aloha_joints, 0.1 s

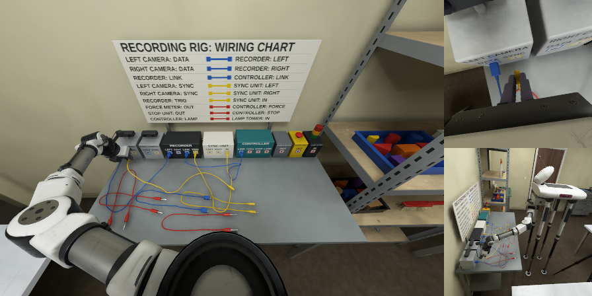R joints -78 89 104 59 -106 -56 22, 762 495 67, 41 0 -91, 1 -100 0, 10. Torso joints 674. Base. Head 0 46. Camera 251 0 667, 70 0 -72, 0 -100 0
[-1.358, 1.559, 1.807, 1.031, -1.847, -0.969, 0.391, 0.09, 0.674, 0.000, 0.000, 0.000, 0.000, 0.798]

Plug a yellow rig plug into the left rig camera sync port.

[-1.337, 1.558, 1.804, 1.013, -1.846, -0.982, 0.395, 0.00, 0.674, 0.000, 0.000, 0.000, 0.002, 0.798]
